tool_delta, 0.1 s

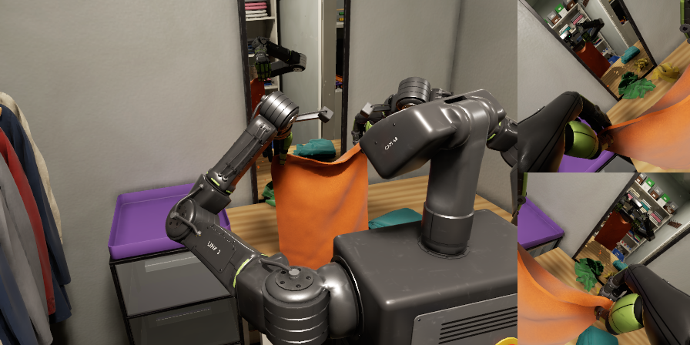R 253 371 987, -9 97 23, -37 -25 89, 2, tips 16 40 122, 21 58 124, 4 57 124, -13 54 121, -28 56 109. L 37 370 939, -1 97 25, 4 25 -97, 1, tips 15 -40 124, 22 -56 125, 4 -55 125, -13 -50 122, -27 -53 109. Base. Camera 1580, -2 40 92, 100 6 0

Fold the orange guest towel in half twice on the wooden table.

R499500499500500500498t501511496i499494498m500498499r500500500l500500500 L500500499500501500499t501484494i499510496m500503498l500500500
